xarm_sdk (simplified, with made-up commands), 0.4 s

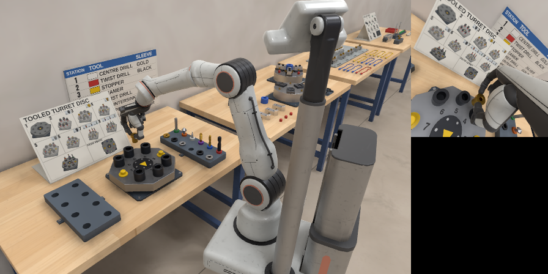R 694 -149 153, -2 -2 -100, 93 -38 -2, 13, tips 24 43 155, 28 91 156, 9 64 89, -14 61 80, -31 60 72. Base. Camera -131 803 855, 39 -78 -50, -89 -45 1
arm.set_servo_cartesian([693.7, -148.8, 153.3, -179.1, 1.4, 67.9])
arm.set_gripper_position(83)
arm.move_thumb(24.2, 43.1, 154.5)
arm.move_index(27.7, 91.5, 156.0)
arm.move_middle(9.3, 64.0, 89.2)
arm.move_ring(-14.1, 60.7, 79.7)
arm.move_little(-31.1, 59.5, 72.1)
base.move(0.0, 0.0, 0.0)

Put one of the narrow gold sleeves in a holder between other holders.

arm.set_servo_cartesian([716.8, -123.8, 144.6, -179.3, 0.4, 75.0])
arm.set_gripper_position(0)
arm.move_thumb(28.2, 67.1, 142.5)
arm.move_index(28.7, 68.9, 144.4)
arm.move_middle(9.3, 64.1, 89.1)
arm.move_ring(-14.3, 61.0, 79.6)
arm.move_little(-30.5, 59.5, 71.9)
base.move(-0.1, -0.2, 0.0)
